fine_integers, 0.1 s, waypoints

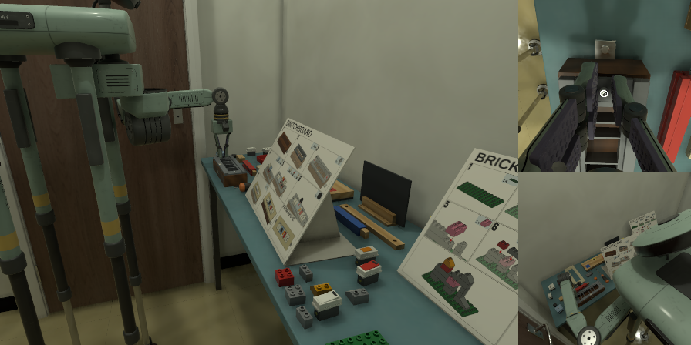R 512 321 828, 0 0 -100, 100 2 0, 12. Base. Camera 255 -994 1184, 29 90 -32, 95 -31 -1
51177,32068,82758,-21915,-22452,15,1218,0,0,0

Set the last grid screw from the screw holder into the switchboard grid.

51094,32085,82766,-21160,-23230,-77,22,8,37,3
